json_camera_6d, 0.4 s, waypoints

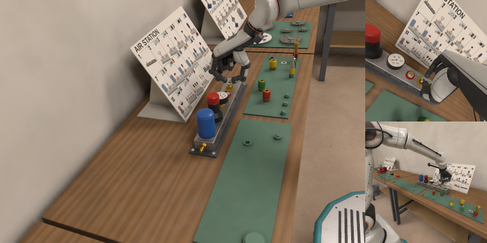R 168 -140 1087, 13 80 58, -92 -12 38, 4, tips 24 47 155, 25 82 157, 9 64 89, -14 61 79, -31 59 72. Base. Camera 598, -13 -80 -58
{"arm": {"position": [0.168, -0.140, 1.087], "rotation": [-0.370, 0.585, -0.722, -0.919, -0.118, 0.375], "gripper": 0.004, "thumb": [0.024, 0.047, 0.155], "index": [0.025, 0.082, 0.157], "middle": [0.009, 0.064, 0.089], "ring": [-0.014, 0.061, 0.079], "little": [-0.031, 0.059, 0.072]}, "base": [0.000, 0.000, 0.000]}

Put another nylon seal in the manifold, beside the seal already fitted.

{"arm": {"position": [0.171, -0.134, 1.092], "rotation": [-0.370, 0.585, -0.722, -0.919, -0.119, 0.375], "gripper": 0.000, "thumb": [0.025, 0.052, 0.153], "index": [0.026, 0.076, 0.153], "middle": [0.009, 0.064, 0.088], "ring": [-0.014, 0.061, 0.079], "little": [-0.031, 0.059, 0.072]}, "base": [0.000, 0.000, 0.000]}
